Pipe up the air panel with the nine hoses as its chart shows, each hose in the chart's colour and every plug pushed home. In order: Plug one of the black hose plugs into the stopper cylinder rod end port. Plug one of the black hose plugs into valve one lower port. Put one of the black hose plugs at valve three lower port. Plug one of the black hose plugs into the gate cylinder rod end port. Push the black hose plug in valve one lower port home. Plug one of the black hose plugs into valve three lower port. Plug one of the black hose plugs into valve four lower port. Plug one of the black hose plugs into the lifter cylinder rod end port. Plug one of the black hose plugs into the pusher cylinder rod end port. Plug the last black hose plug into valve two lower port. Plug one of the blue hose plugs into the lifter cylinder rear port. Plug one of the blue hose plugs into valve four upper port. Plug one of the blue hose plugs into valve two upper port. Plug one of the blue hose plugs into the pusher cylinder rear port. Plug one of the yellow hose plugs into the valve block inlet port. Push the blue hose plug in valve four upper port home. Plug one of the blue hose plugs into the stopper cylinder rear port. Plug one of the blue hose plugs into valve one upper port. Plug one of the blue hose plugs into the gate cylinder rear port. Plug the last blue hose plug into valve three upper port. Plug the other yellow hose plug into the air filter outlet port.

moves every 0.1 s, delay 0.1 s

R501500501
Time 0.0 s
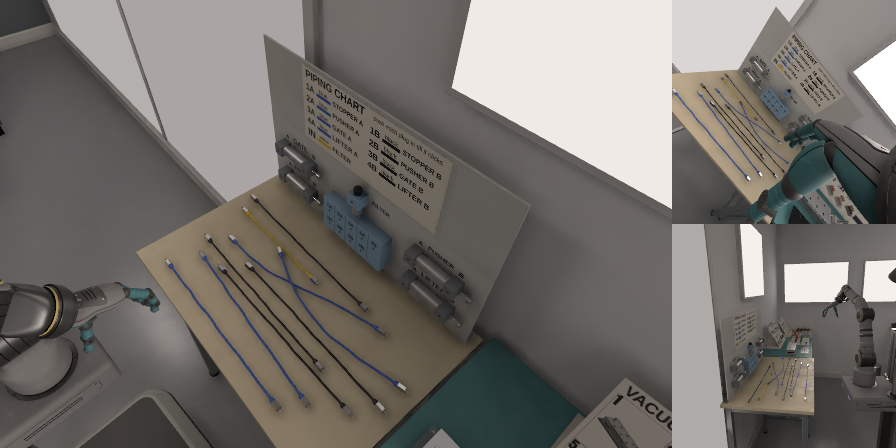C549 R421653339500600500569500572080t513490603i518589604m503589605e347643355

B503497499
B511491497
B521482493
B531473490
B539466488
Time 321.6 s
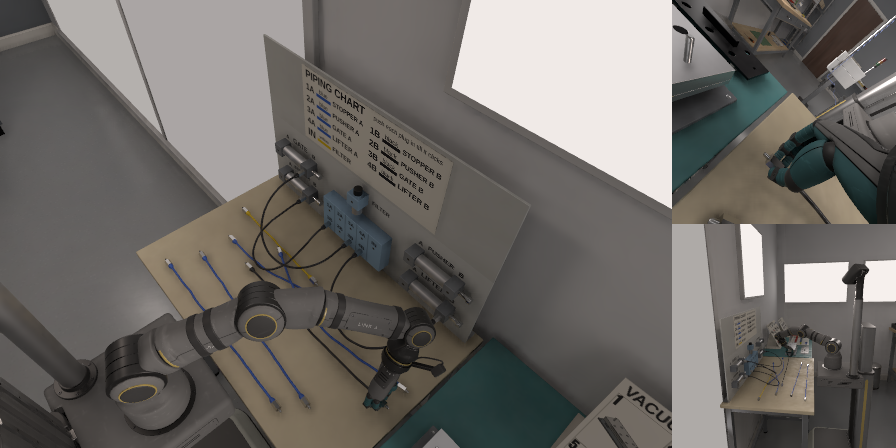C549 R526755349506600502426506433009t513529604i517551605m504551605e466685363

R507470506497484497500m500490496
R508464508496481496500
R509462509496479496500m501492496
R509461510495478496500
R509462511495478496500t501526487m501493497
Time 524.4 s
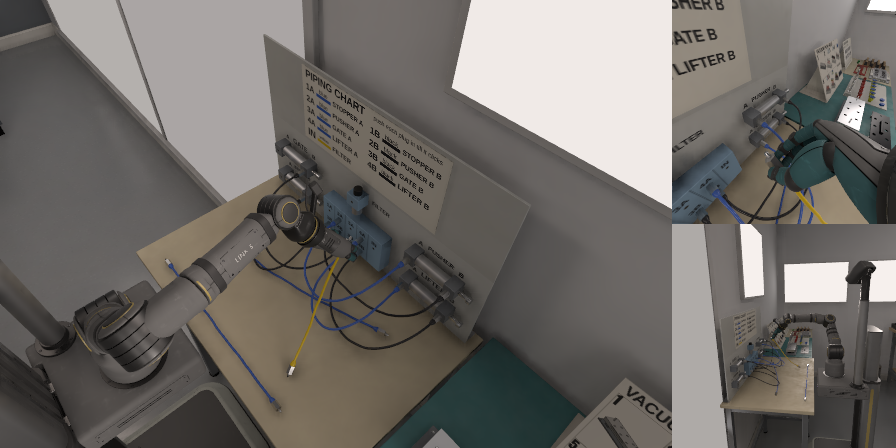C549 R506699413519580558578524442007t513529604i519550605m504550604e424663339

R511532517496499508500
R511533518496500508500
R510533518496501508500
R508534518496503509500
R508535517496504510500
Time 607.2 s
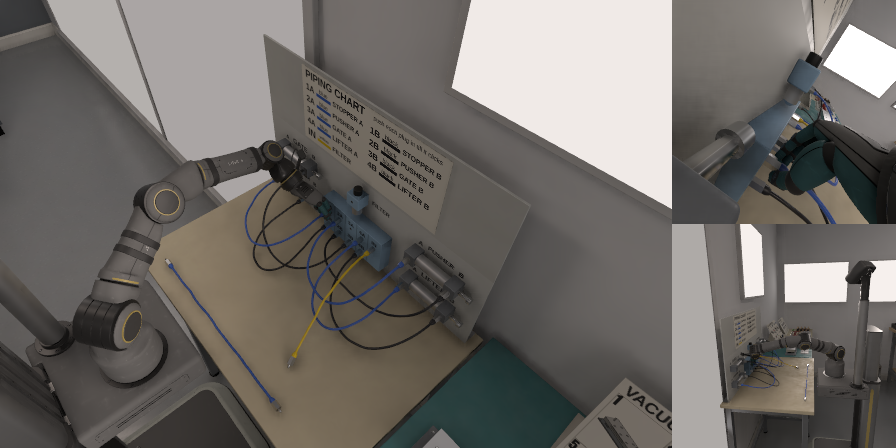C549 R492733469535593507565481426016t510525604i516555606m503555606e405681427

Rt502499501i501500500
Ri501500500
hold
Rt501501500i500498500m500499500
Ri500499500
R501500499t500504500i500497500m500497500
Rt500506500i500494500m500494500
hold
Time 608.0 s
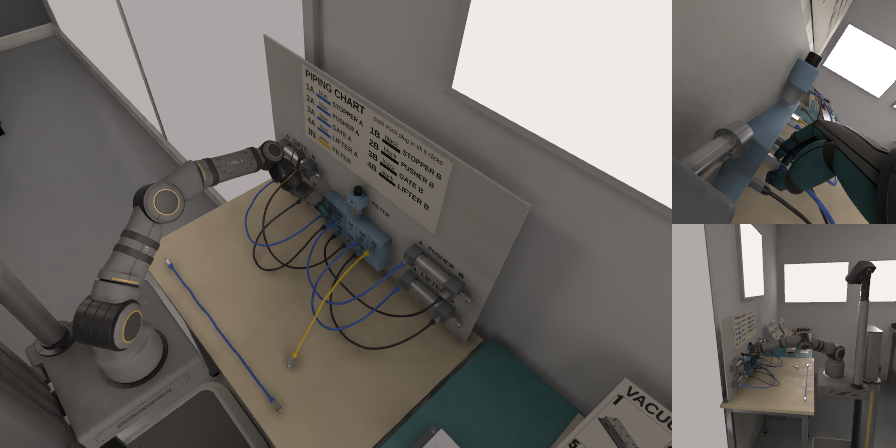C549 R492733468535593506565481426013t512526605i517553606m503553606e404681426

Rt500506500i500494500m500494500
R500500499t500502499i500498499m500498499
Rt502515494i500490496m500495497
Rt503527487i499482492m501491495
Rt505535481i499476488m501488494
hold
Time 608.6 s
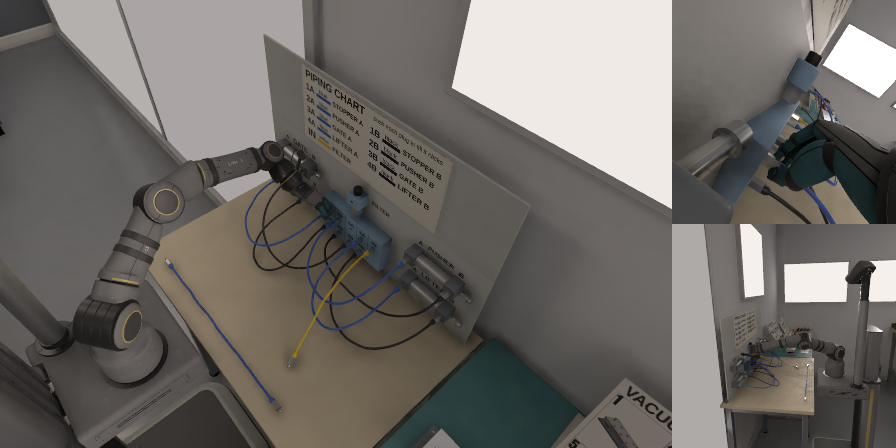C549 R492733468535593506565481426007t513530604i518550605m503549605e404681426

Ri499476488
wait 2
R501499500
R502499501
R503499501
R503499502
R504499503
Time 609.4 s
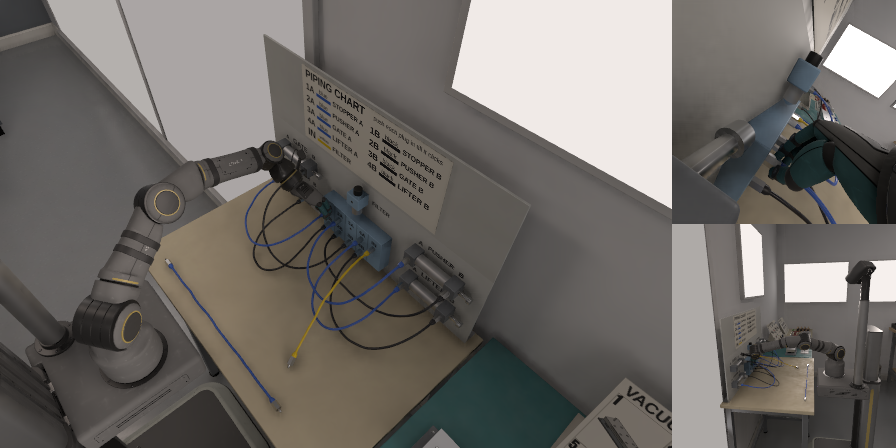C549 R492733468535594506564481426007t512530604i517550605m504549605e405681427

R504500504
R505500505
R505500505
R505500505
hold
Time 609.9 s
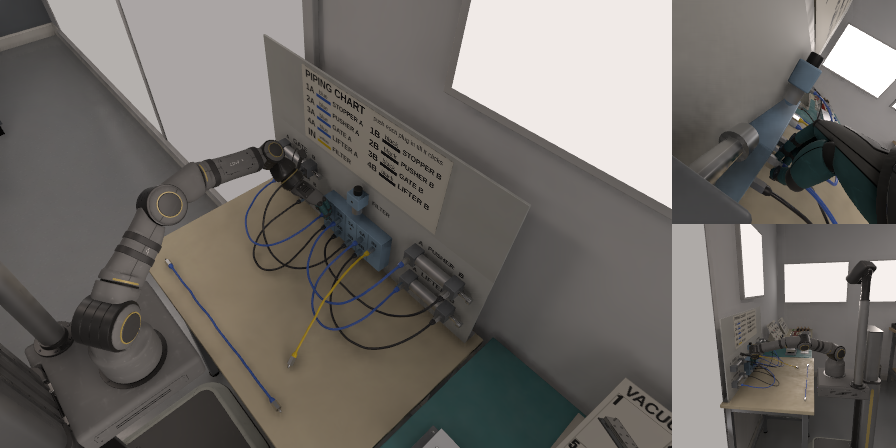C549 R493733469535594506564481426007t510530604i517550605m504550605e406683427

hold
hold
hold
R505500505
hold
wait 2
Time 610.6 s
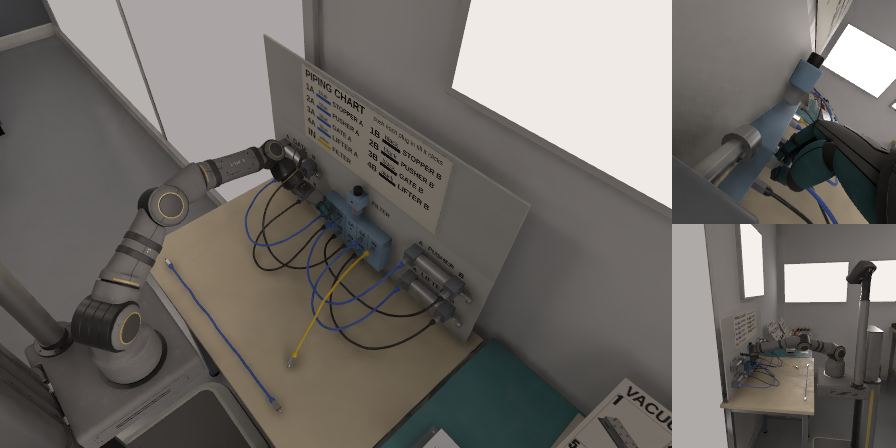C549 R493733469535594506564481426007t509531604i517550605m504550605e407683427

hold
R503500503
R502500501
R501500500
R500500498
R500500498
R499500497
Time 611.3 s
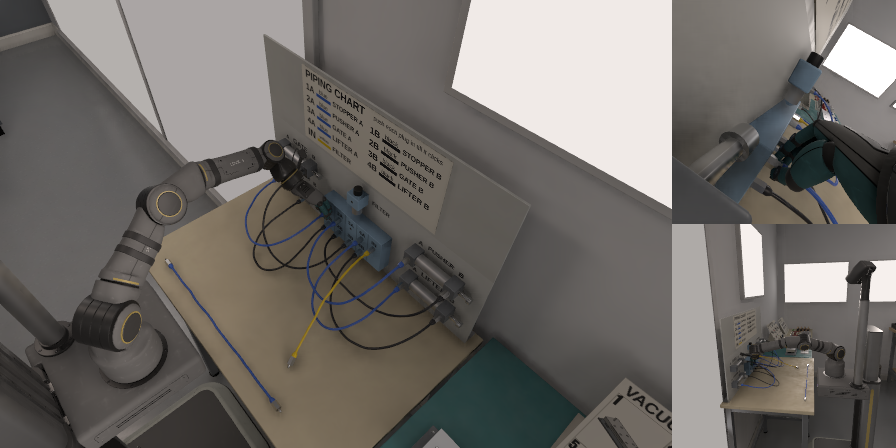C549 R492733469535594506564481426007t510530604i517550605m504550605e405682427

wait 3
Rt505533482
hold
hold
R500499499t502518493i499487495m500494497
R501499499t501500500i500499500m500499500
R499497498t500499500i500501500m500501500
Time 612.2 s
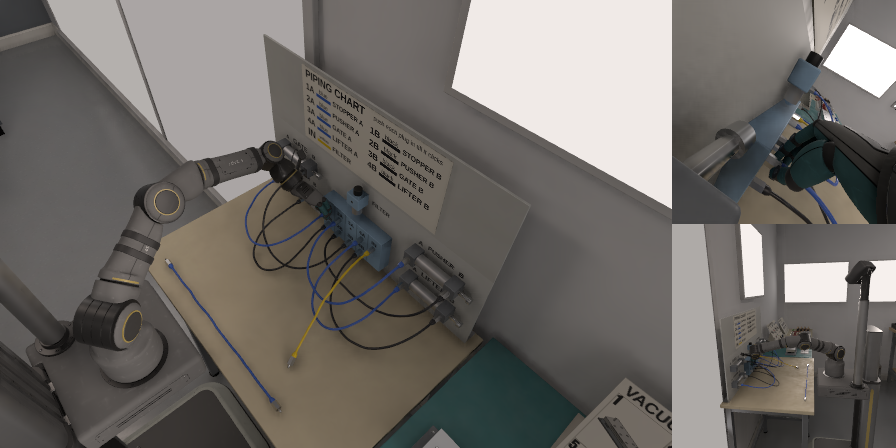C549 R492733469535593507565481426008t511530604i517550606m504550605e404681427

R498494497t500499500i500502500m500502500
R496491497t500499500i500502500m500502500
R496490497t500498500i500503500m500503500
R497493498t501495500i500504500m500504500
hold
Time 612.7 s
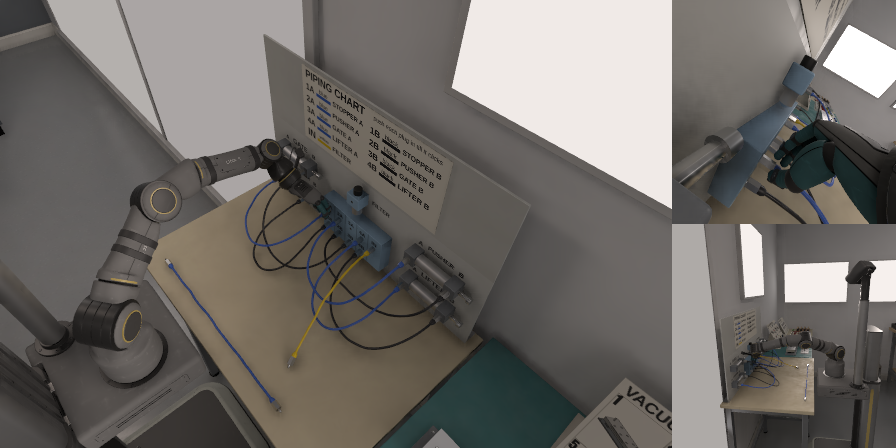C549 R491730468535593507565481426016t512525605i517554606m504554606e403679426

Rt501497500i500501500
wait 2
R499497498
R498495496
R494491493
R490487490500499500500
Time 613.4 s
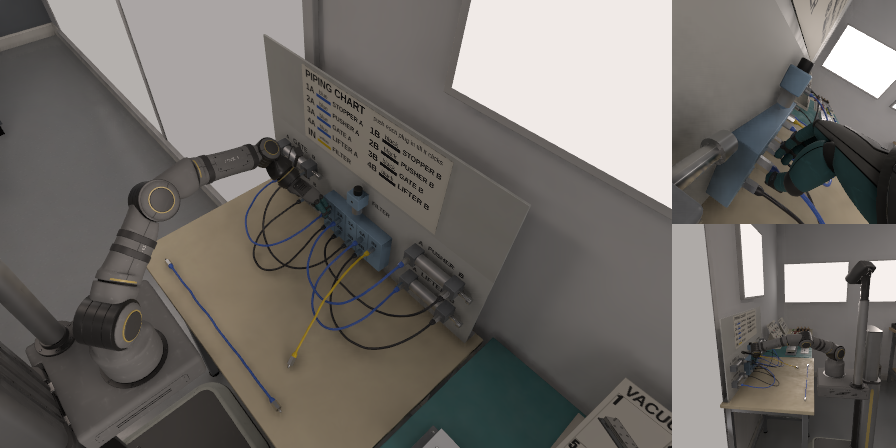C549 R490729467535593506565481426020t512523605i517556606m504556606e402678426

R483482485500496500500
R476479480499494501500
R467478475498490502500
R461481472497487503500
R457486474496485503500
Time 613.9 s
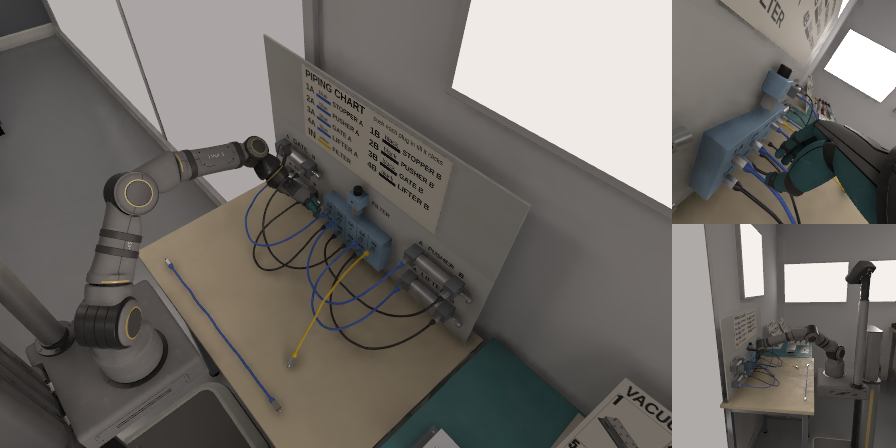C549 R482722461534594508570481432020t512523605i517556606m504556606e390662417

R455491477496483504500
R454497483496482504500
R453501487496481505500
R453505491495480505500
R453507493495480504500
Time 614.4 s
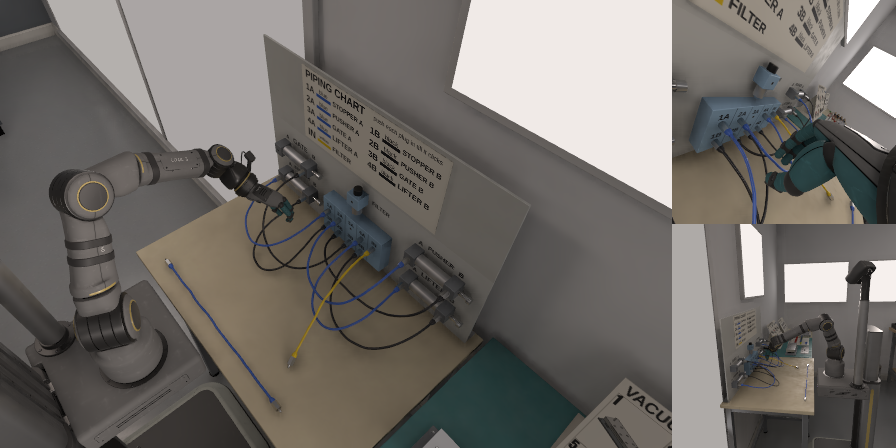C549 R463719453527596511586481452020t512523605i517556606m504556606e382649399

R454507494495480504500
R453507494496480504500
R453507494496479505500
R453507494496479505500
R453508495495479504500
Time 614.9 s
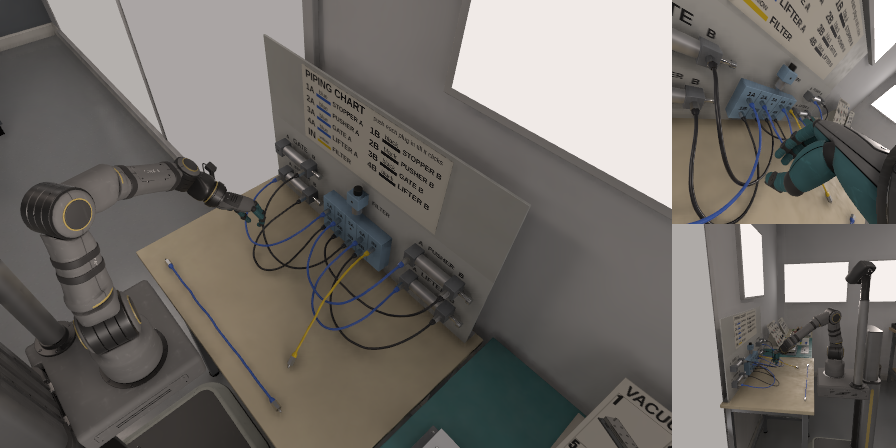C549 R446721451520597512596483476020t512523605i517556606m504556606e384643385

R454508495495480504500
R454511496496480504500
R455513496496480505500
R456516496496479505500
R456518497495479504500
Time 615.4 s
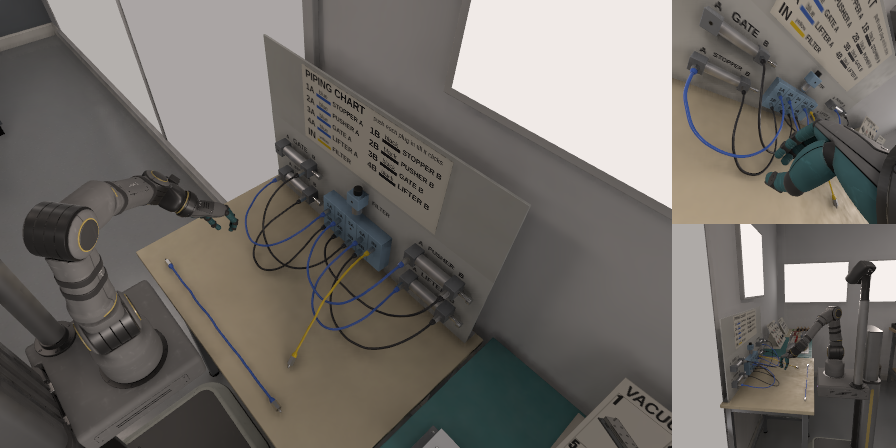C549 R426725449512599510599488505020t512523605i517556606m504556606e391642373

R457520497495479504500
R456520497496480504500e506501497
R457520496496480505500
R457520496496480505500
R458520497496480505500
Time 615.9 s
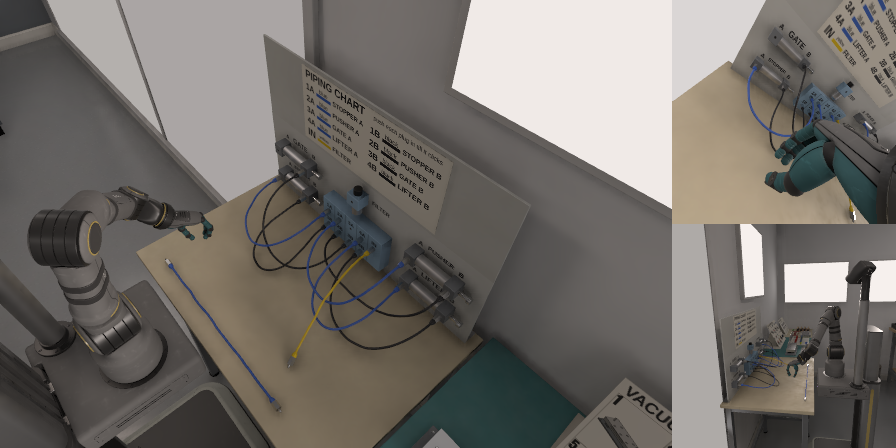C549 R406734447503600506593495536020t512523605i517556606m504556606e394642370

R458521498496480504500
R461522498496481504500
R465523498496483504500
R472524498497486503500
R478525498498490503500i501501500
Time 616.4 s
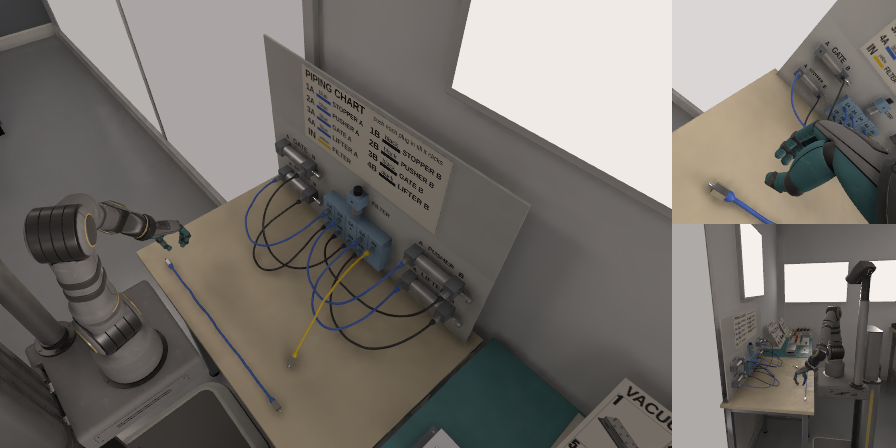C549 R391742446498600501582501558020t512523605i517556606m504556606e390642373

R484525499499493502500
R489523500499495501500
R493518500
R496512500500498501500
R499506500500499501500
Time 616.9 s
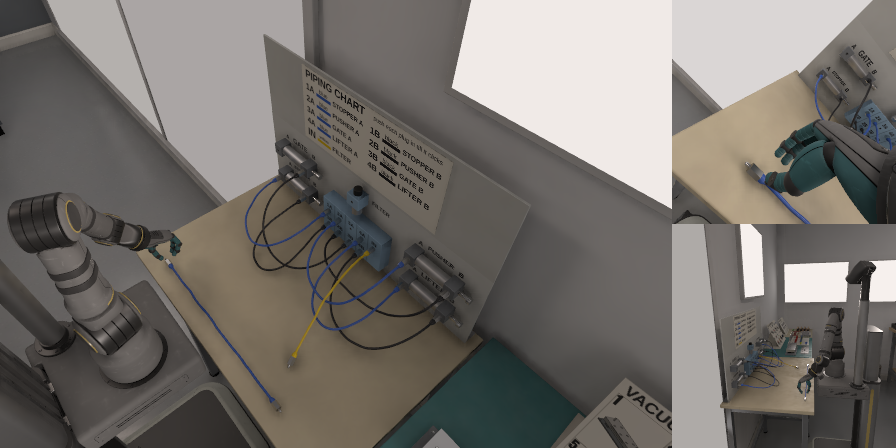C549 R384751445496600498575504566021t512523605i518556606m504556606e381642379

hold
hold
hold
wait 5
R501503500
R501506500
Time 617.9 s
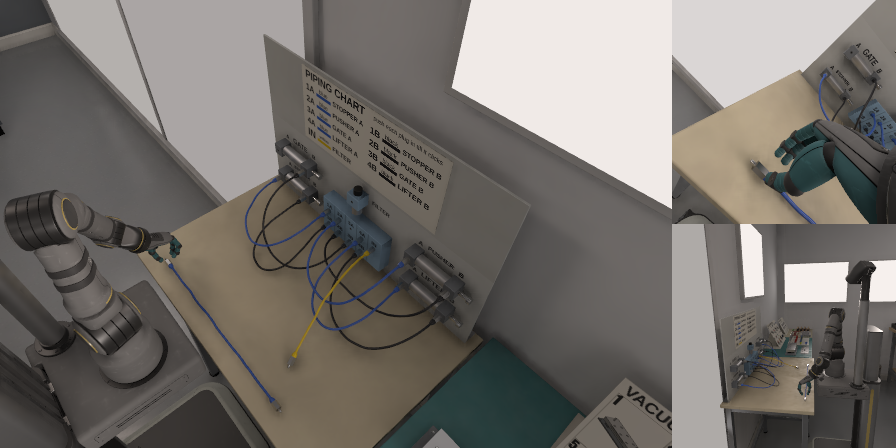C549 R384753446496600498575504567021t512523605i518556606m504556606e379643380

R500511501
R500514501500501500500
R500515501
R501513500
R501512500
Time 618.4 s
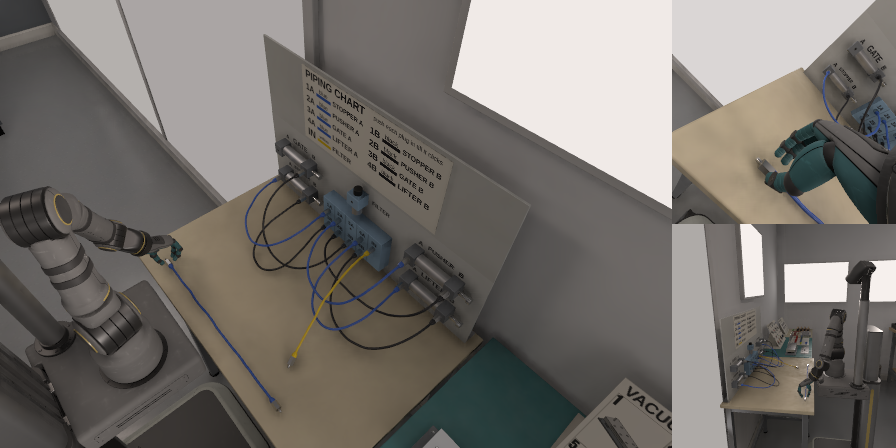C549 R383758446496600498575504566021t512523605i518556606m504556606e373645385

R501511500
R501509500
R501506500e489504504
hold
Rm500501500
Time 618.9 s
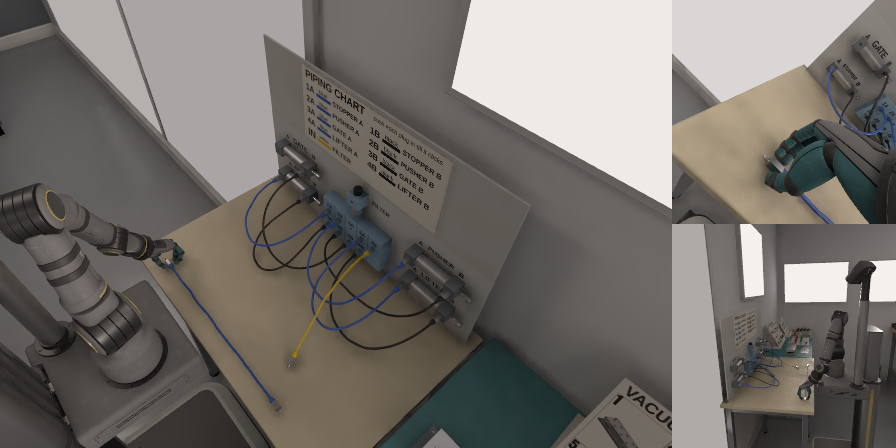C549 R384761446496600499575504566020t512523605i518556605m504555605e369646387

Rt500503500i500497500m500497500
Rt500505500i500495500m500495500
Rt500505500i500495500
Rt500505500i500494500m500495500
Rt500500499i500493500m499500500
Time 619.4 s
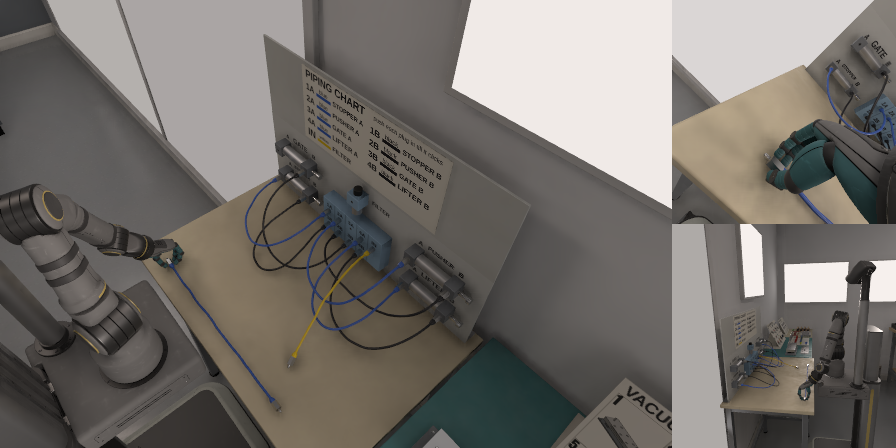C549 R384761446496600499575504566015t513526605i518554606m504552606e369646387

Ri499492499
Ri499490499
Ri499489498
Rt500503500i500494498m501498499
Rt501508498i500492496m501496498
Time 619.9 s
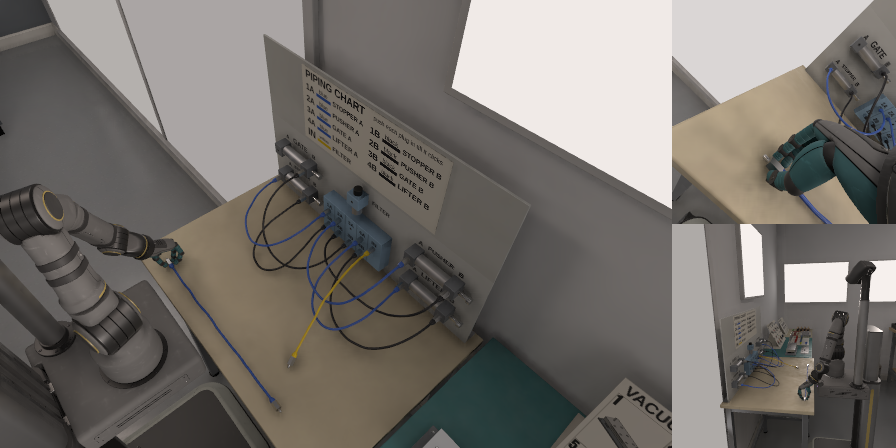C549 R384761446496600499575504566014t513525604i518551607m503552606e369646387

Rt502514496i499490495m501495498
Rt502515495
Rm500497499
Rt502513496
Ri500491497
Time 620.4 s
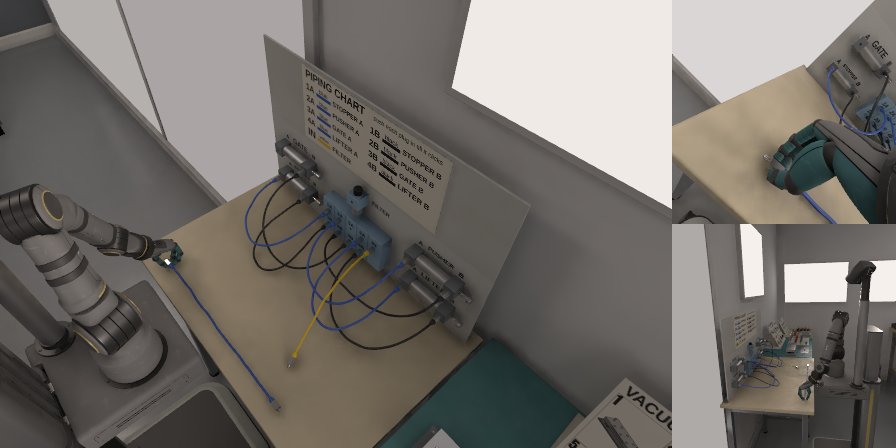C549 R383761446496600499575504566009t512527604i517548605m504549604e369646387

hold
hold
R501501499
R501500499
R501498499
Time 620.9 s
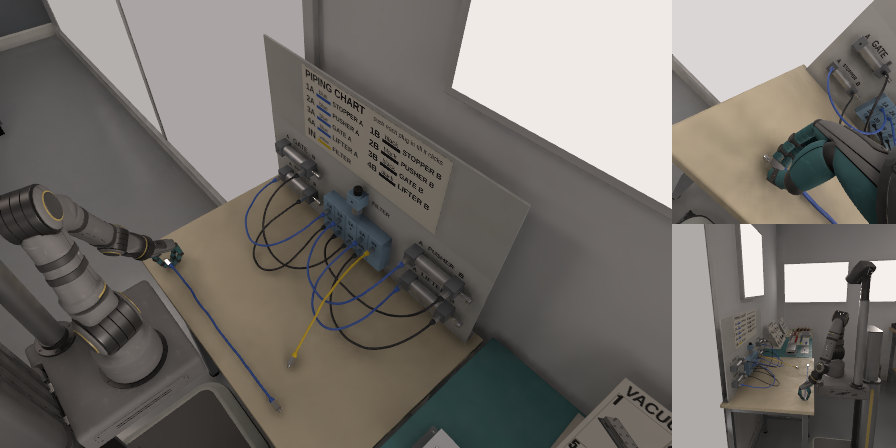C549 R384761446496600499575504566009t513527604i518548605m504549604e369646387

R501496499
R501495499
R501494500
R501494500
R501492500
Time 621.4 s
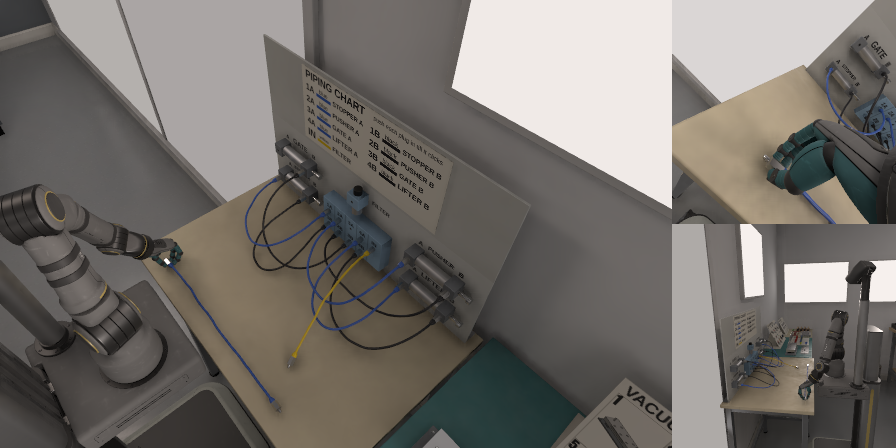C549 R384760446496600498575504566009t513527604i519548605m504549605e370646386

R501490500
R501490499
R501492500
R501494500
hold
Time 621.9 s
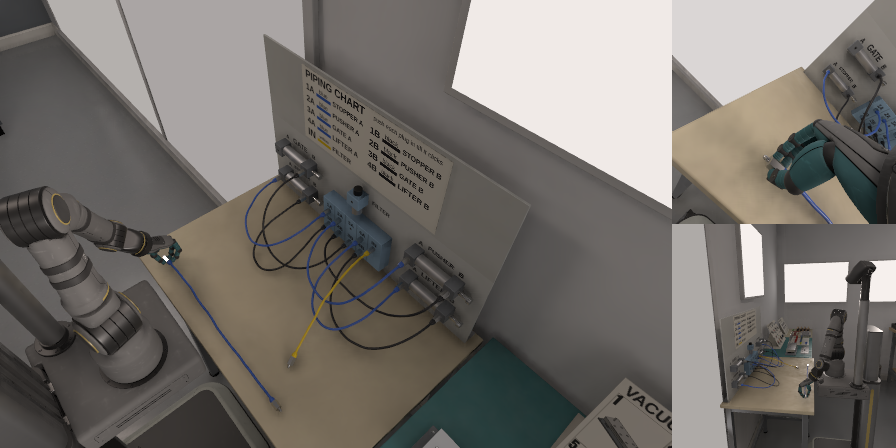C549 R384757446495600498575504566009t513527604i519548605m504549605e375644383

Ri499492497m500496498
hold
hold
R501499501500501500500t503519493i498488496m500494498
R500499502500502500500t503523491i498486494m500493497
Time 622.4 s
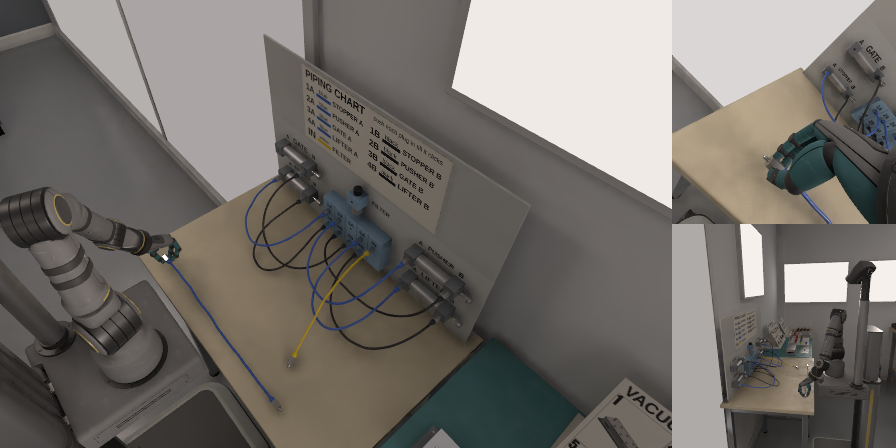C549 R384756446496600498575504566009t513527604i519548605m504549604e375644383

R500498505499505500500i498485494
R499498507499507500500t503523491i499484494m501492497
R499497510499510500500
R498497512499511500500
R498496513499512500500
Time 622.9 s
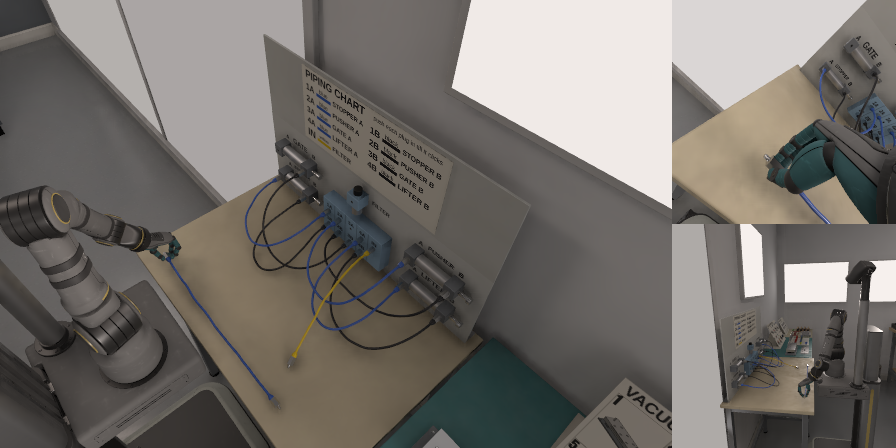C549 R383755449496600498581505559008t513527604i516548606m504548605e372645385

R499496514499512501500
R500495514500512502500
R501493514500512503500
R502494510501509502500
R501496506
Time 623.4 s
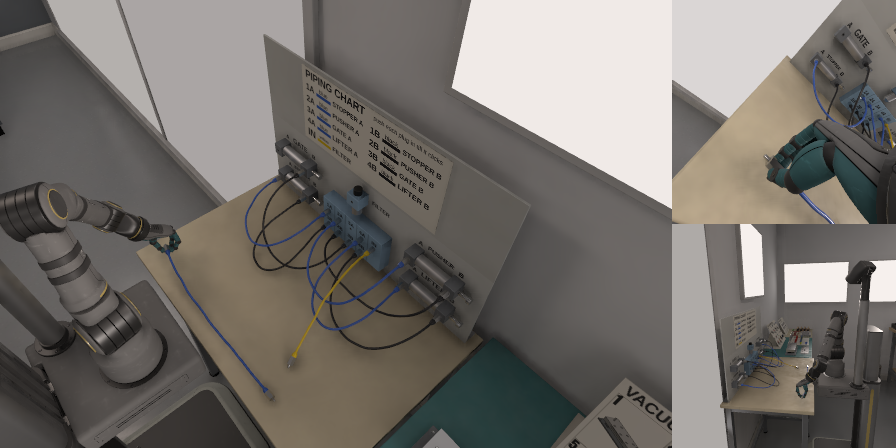C549 R382754454494600498589506546008t513527604i516548606m504548605e370646388

hold
hold
hold
Rt502523490i501484493m500493496
hold
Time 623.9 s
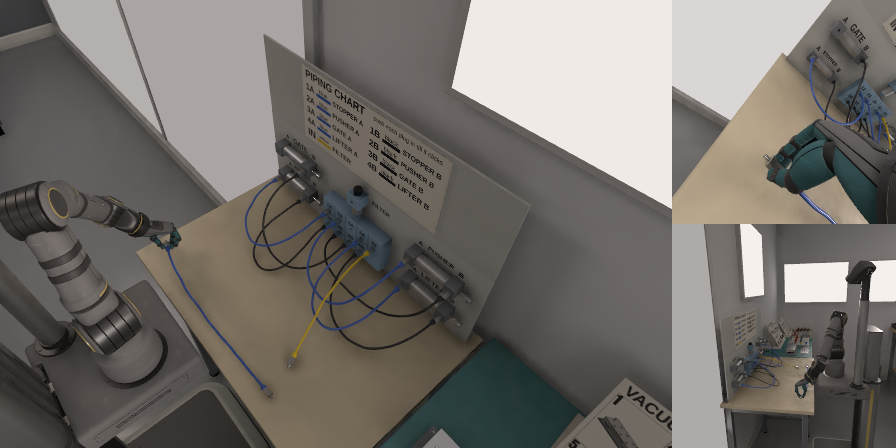C549 R382753455493600499590507542008t513527604i516548606m504548605e370647389

R502499501500501501500
R502498503500503501500i499486494
R503495507500506502500
R504493511501509503500
R505491515502511505500
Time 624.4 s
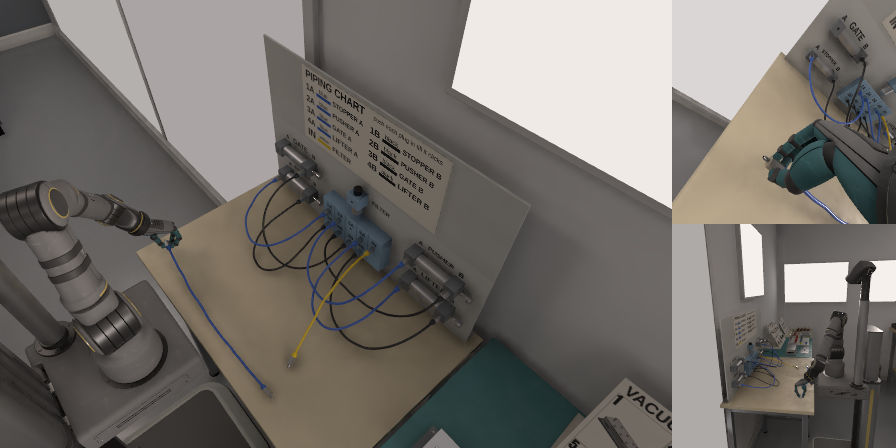C549 R382752456492600499592508539008t512528604i518548606m504549605e370647390

R506490517502513505500
R507488518502514506500
R507488519502515506500m500491496
R509487519502515506500
R510486519503515506500
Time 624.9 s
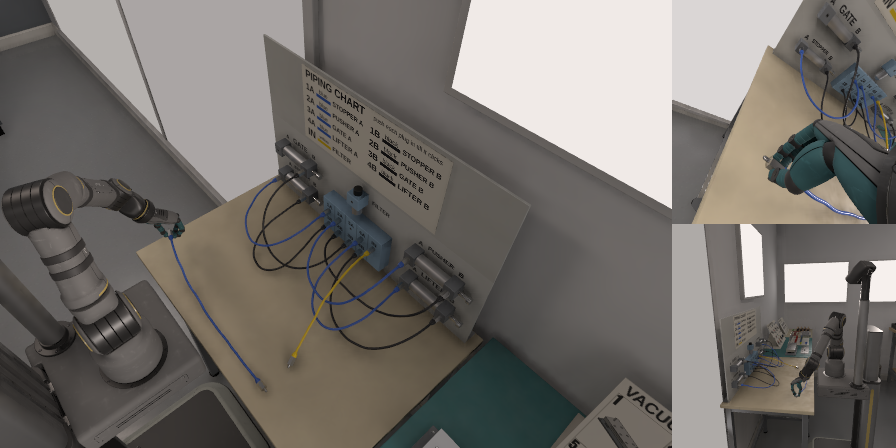C549 R384748463485599503596514523008t512528604i518548606m504549605e370648393

R513484519503515507500
R515482518504515508500
R518480519504514509500
R520479519504514509500
R520478519504514509500
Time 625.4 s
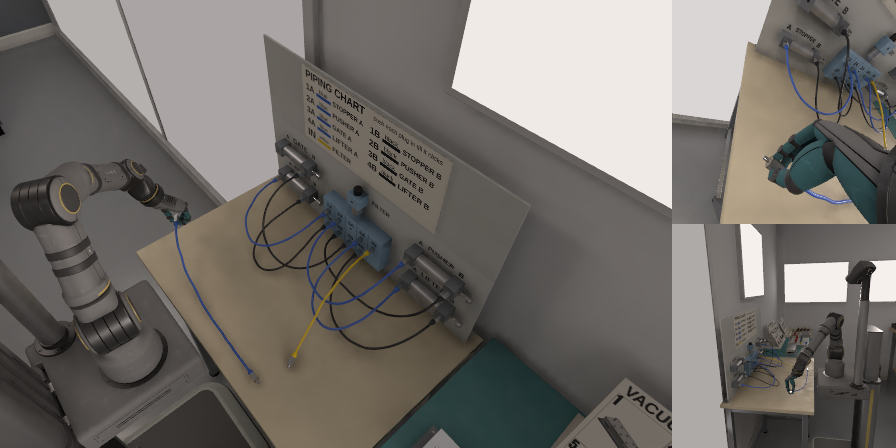C549 R389741472476596512597524502008t511528604i518548606m504549605e373649396

R520478518505515509500
R520478518505515509500t505523490m500490495
R521478518505514509500
R523479518505514510500
R525479518506513510500
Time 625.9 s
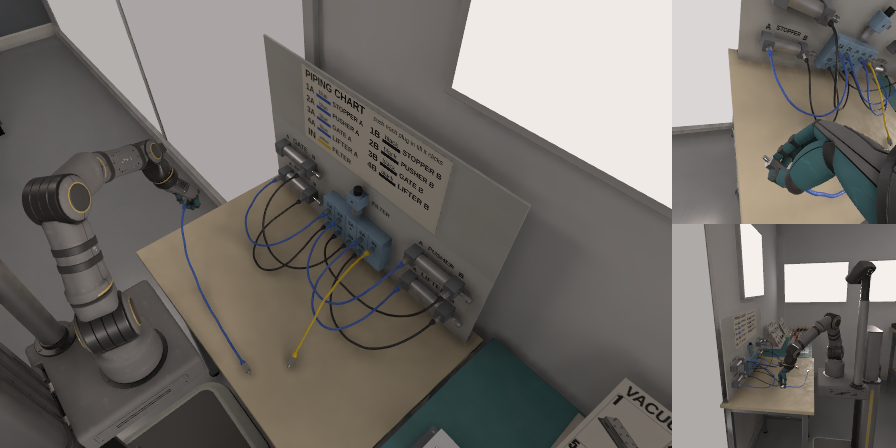C549 R396733479469592523593535486008t512528604i518548606m504549605e376649398

R528480516507513510500
R530481515508512510500
R532483513509511510500
R533483513510511510500
R534483513510511510500
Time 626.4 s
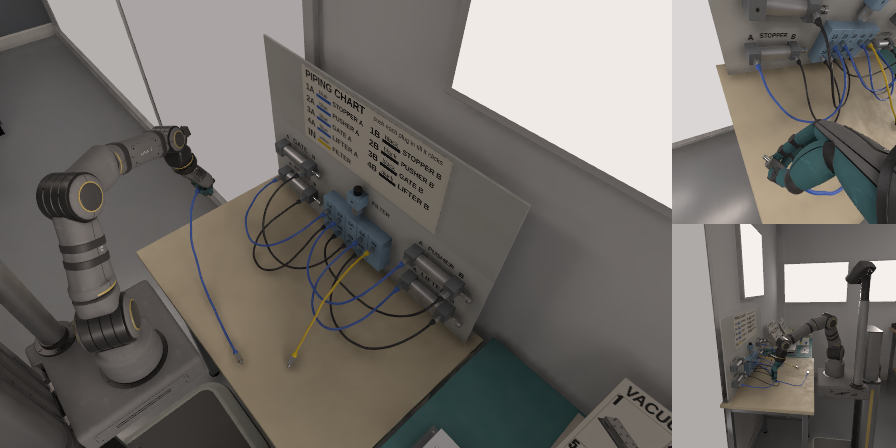C549 R406726486461584537583549474008t512528604i518548606m504549605e381650401

R535483513510511510500
R535483513510511510500
R535484513510512510500
R536487513510513511500
R537490514510515511500
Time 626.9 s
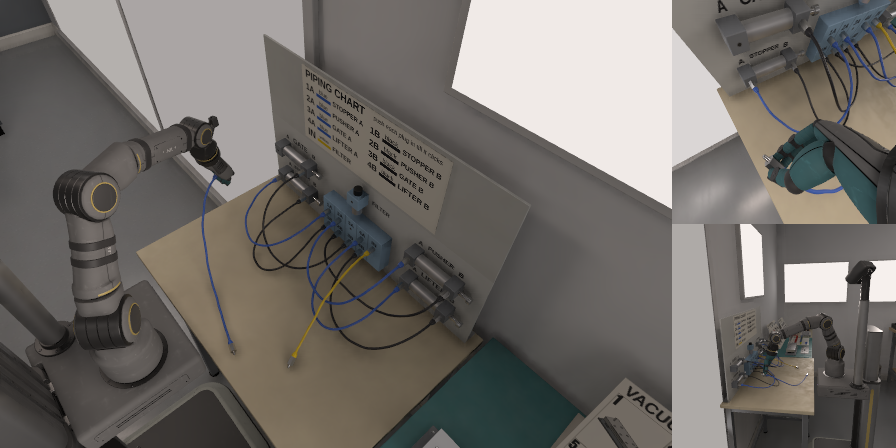C549 R419719492457573554571564470008t513528604i518548606m504549605e387651403

R537493514510516511500
R538495515509518511500
R538497515509519511500
R538498515509519512500
R537499515508518511500
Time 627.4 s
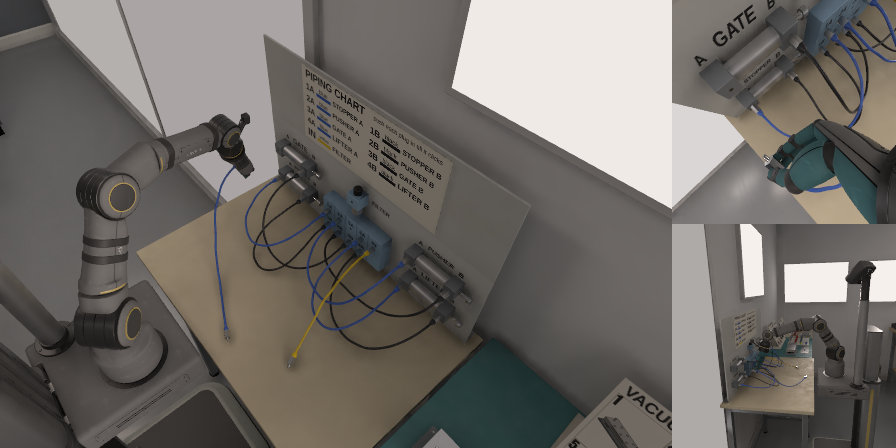C549 R434716499461558571552578465008t513528604i518548606m504549605e394655408

R534499514508516510500
R529501514506513508500
R524502512505509506500
R520504511
R516505510
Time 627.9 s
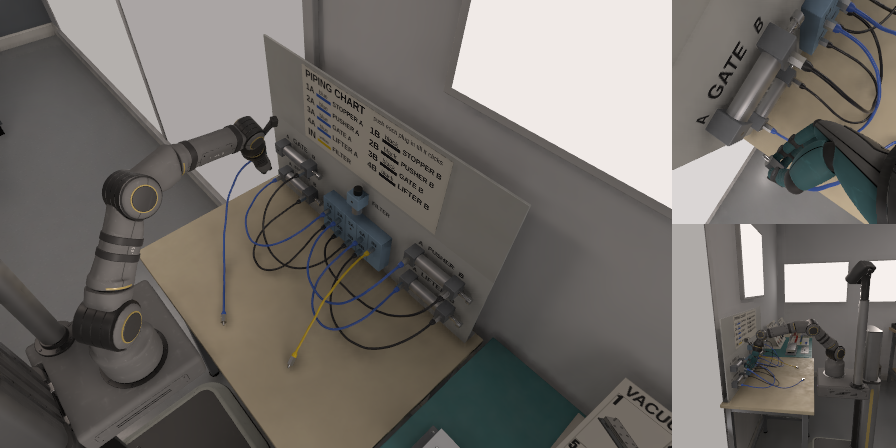C549 R447716506471546584533587464008t513528604i518548606m504549605e402662415

R513505509
R511504508
R508503506
R506502504
hold
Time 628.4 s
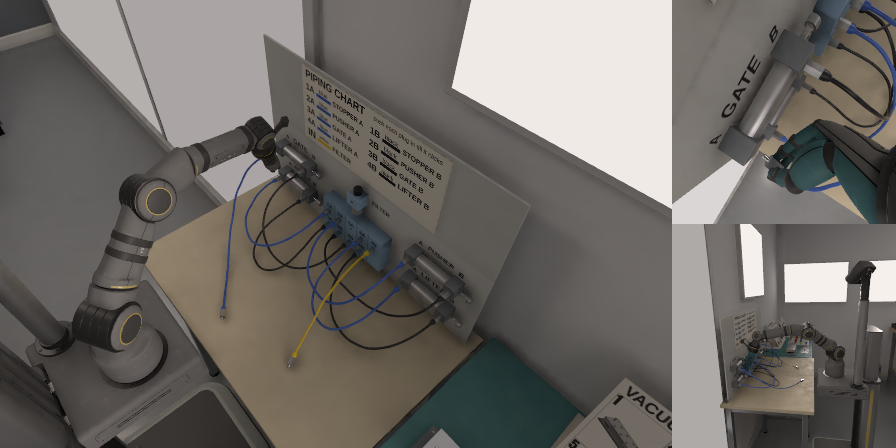C549 R452717510471545584532588464008t513528604i518548606m504549605e406667417

R502500501500501500500
R501500500
hold
hold
hold
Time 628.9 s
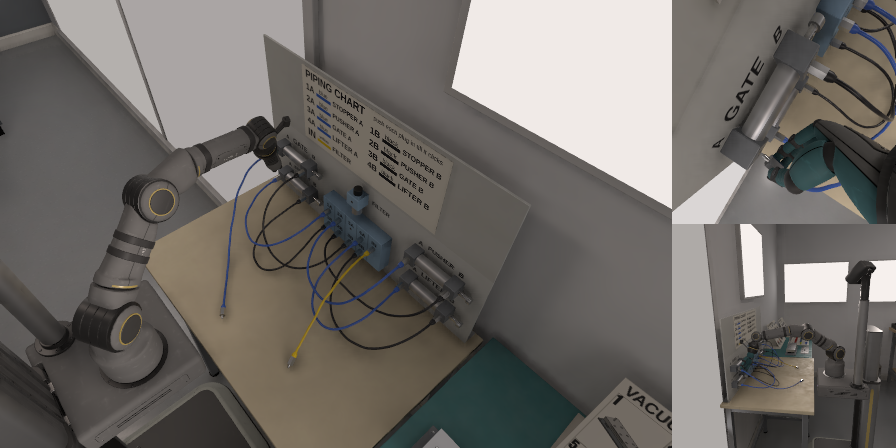C549 R453718510472545585532588464008t513528604i518548606m504549605e406668418

hold
hold
hold
R500499498
hold
hold
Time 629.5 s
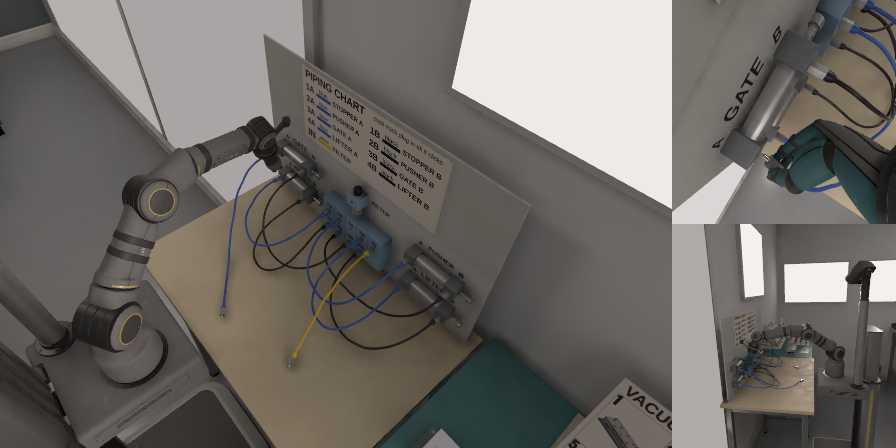C549 R452718510472545585532588464008t513528604i518548606m504549604e406668418

hold
hold
hold
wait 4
R501499501t502521491i499487495
R502499502t502519492i499488495m499491495
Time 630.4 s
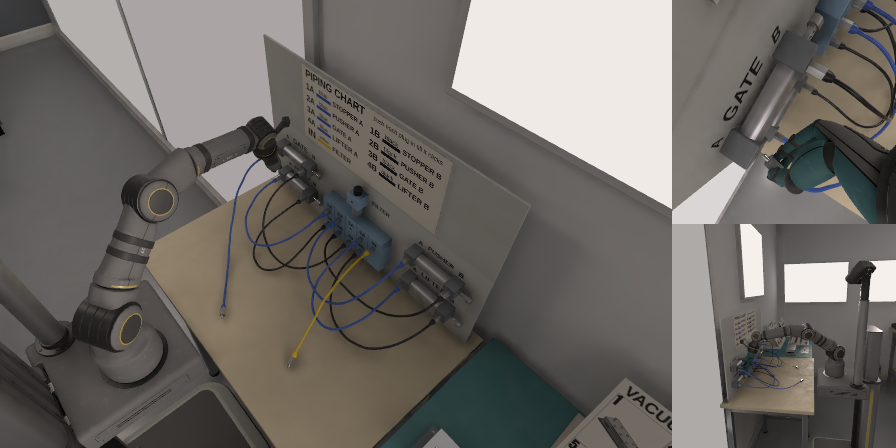C549 R452718510472545585532588464008t513528604i518548606m504549604e406668418

R503500502t502518493i500489496m499492496
R503499502t502517494
Rm501494498
Rt502516494i499490496
hold
